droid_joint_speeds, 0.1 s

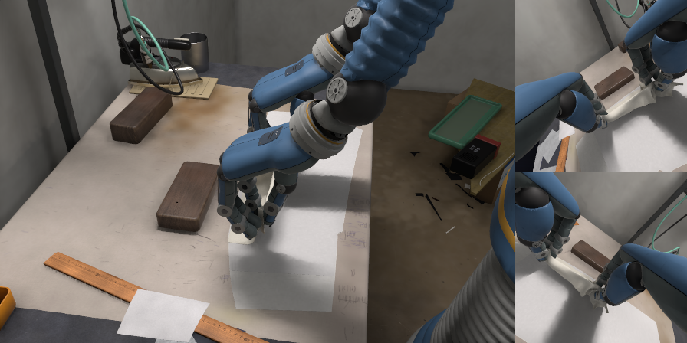R joints 142 -15 25 109 -109 -19 126, 662 22 887, 2 1 -100, 100 9 2, 0, tips 27 62 199, 38 87 201, 6 81 200, -22 81 194. L joints 144 -14 -5 119 -44 20 52, 663 209 886, 1 -4 -100, -100 9 -1, 0, tips 26 -63 199, 37 -86 201, 7 -82 199, -22 -81 194. Torso joints 190. Camera 532 898 1497, 16 -79 -60, -98 -19 0

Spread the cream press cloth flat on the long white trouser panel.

[-0.05, 0.22, 0.27, 0.27, -0.08, -0.34, 0.01, 1.00, 0.000, 0.000, 0.000, 0.000, 0.000, 0.000, 0.000, 0.000, 0.000, 0.000, 0.000, 0.000, 0.09, 0.06, 0.10, 0.30, 0.36, 0.05, -0.40, 1.00, 0.000, 0.000, 0.000, 0.000, 0.000, 0.000, 0.000, 0.000, 0.000, 0.000, 0.000, 0.000, 0.000]
